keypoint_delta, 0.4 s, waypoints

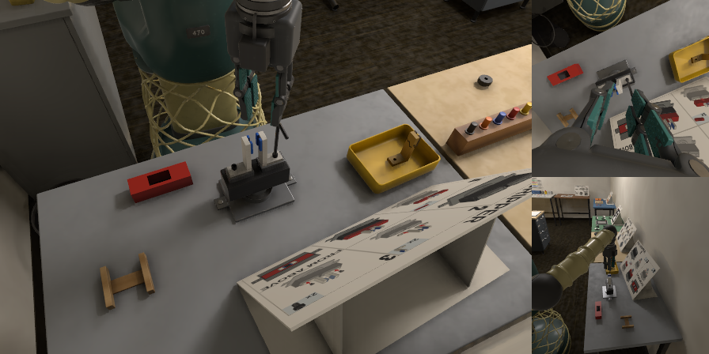R -2 374 400, 0 100 0, 96 0 -28, 32. Camera 601, 0 81 58, 100 0 0

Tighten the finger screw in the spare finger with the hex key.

R513504499497499489500499537
